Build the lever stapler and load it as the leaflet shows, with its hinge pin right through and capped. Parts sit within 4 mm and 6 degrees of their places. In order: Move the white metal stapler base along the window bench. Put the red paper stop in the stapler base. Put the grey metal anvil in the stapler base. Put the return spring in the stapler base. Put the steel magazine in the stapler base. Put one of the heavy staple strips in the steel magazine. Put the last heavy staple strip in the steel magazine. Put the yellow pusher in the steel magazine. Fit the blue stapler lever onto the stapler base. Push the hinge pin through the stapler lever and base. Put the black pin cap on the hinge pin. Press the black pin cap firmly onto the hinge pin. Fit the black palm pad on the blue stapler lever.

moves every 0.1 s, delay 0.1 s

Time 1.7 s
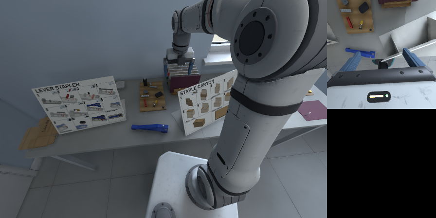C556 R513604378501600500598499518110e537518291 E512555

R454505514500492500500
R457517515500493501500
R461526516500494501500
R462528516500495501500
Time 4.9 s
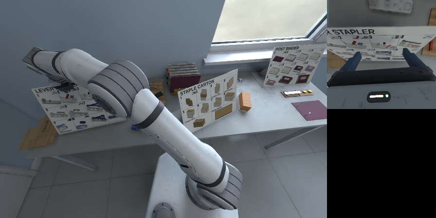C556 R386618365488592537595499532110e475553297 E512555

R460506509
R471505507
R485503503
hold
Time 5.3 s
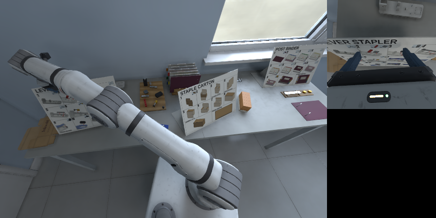C556 R376620367488592538595499532110e465573301 E512555

hold
hold
R505515493
R511529485
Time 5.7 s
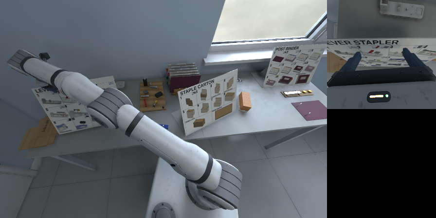C556 R376622366488592538595500532110e466570299 E512555

R514534480
R513534480
R512535480
R511532481
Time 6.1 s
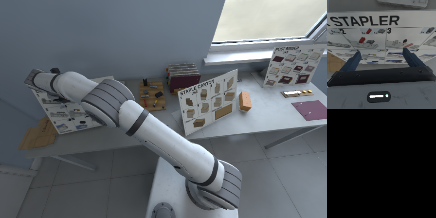C556 R382637357488592538595500532110e470559295 E512555

R507520488
R503507496500500500500
hold
hold
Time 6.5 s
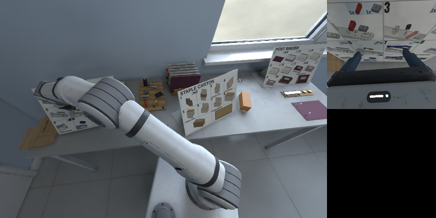C556 R384642354487591538595500532110e470558294 E512555

E499500
E487500
E464501
E435502
E405503
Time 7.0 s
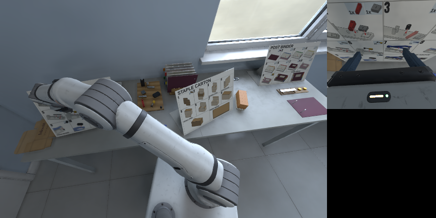C556 R369642339483591537590500543110e463558289 E505555

E378503
E357504
E342504
E335505
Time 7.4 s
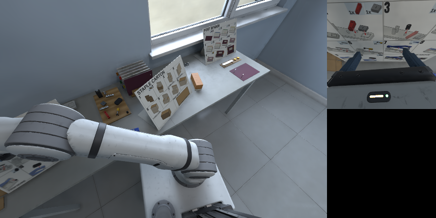C557 R333642251466591522553500585110e438557259 E472556

E336505
E345504
E361504
E384503
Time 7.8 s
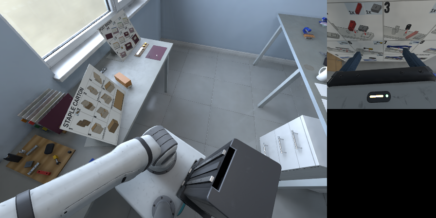C558 R359642140460591495487500599110e435557213 E433557

E412503
E445501
hold
hold
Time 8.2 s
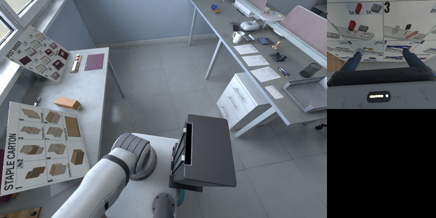C558 R392641102463591484459500591110e444557195 E416558

hold
hold
hold
hold
R500487505502502496500
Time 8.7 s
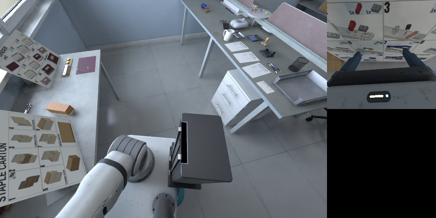C558 R395641100463591483457500590110e445557193 E415558

R500475510503504492500
R501469512504505490500
R500469512504505490500
R490469513504506490500
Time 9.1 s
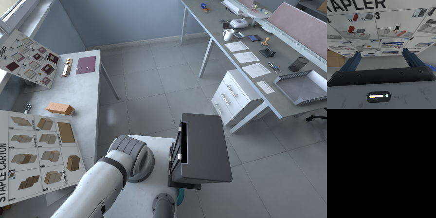C558 R395630105475596490463500593110e442554196 E415558

R478469517504508489500
R474469519504509489500
R477470518504509490500
R487481512502506493500
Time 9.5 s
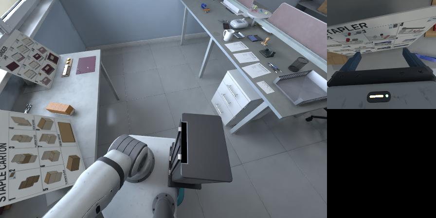C558 R385615113491600498476500597110e434558197 E415558

R495494505501502497500
hold
hold
hold
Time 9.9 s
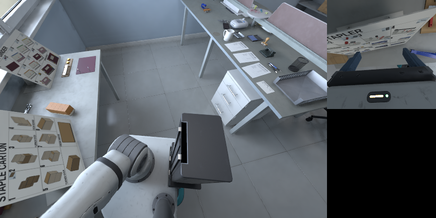C558 R385614113492600498476500597110e432559197 E415558

R500495499e500495500
R500487499e500487500
R500479500e501479500
R500475501e500477500
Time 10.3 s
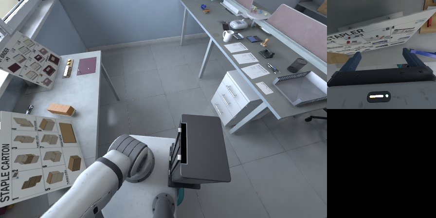C558 R385614113492600498476500597110e432560197 E415558

R500474500e500477500
R500478500e500477500
R500485500e501480500
R500493500
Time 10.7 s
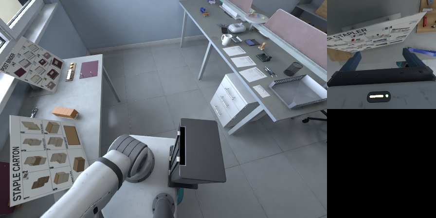C558 R385615113492600498476500597110e432560197 E415558

hold
hold
hold
hold
